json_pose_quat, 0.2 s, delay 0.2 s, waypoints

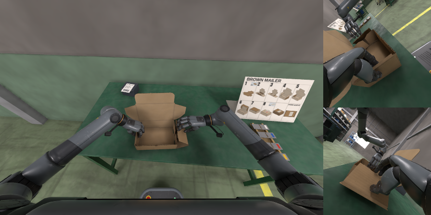R 453 -128 94, -2 64 -77, -3 77 64, 40, tips 17 18 124, 26 75 125, 6 75 125, -15 76 121. L 435 148 59, 0 0 -100, -1 100 0, 3, tips 17 -37 123, 24 -57 124, 6 -57 124, -13 -57 120. Base. Head 0 49. Camera 126 -1 667, 66 0 -75, 0 -100 0
{"right": {"position": [0.453, -0.128, 0.094], "rotation": [0.005, 0.018, -0.940, -0.342], "gripper": 0.040, "thumb": [0.017, 0.018, 0.124], "index": [0.026, 0.075, 0.125], "middle": [0.006, 0.075, 0.125], "ring": [-0.015, 0.076, 0.121]}, "left": {"position": [0.435, 0.148, 0.059], "rotation": [0.000, 0.006, -1.000, -0.001], "gripper": 0.003, "thumb": [0.017, -0.037, 0.123], "index": [0.024, -0.057, 0.124], "middle": [0.006, -0.057, 0.124], "ring": [-0.013, -0.057, 0.120]}, "base": [0.000, 0.000, 0.000], "head": [-0.002, 0.852]}

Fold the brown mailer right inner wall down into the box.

{"right": {"position": [0.453, -0.113, 0.079], "rotation": [0.006, 0.017, -0.940, -0.342]}, "left": {"position": [0.436, 0.150, 0.051], "rotation": [0.004, 0.003, -1.000, -0.002], "gripper": 0.000, "thumb": [0.021, -0.063, 0.112], "index": [0.023, -0.041, 0.118], "middle": [0.006, -0.049, 0.121], "ring": [-0.013, -0.054, 0.118]}, "base": [0.000, 0.000, -0.001], "head": [-0.005, 0.854]}
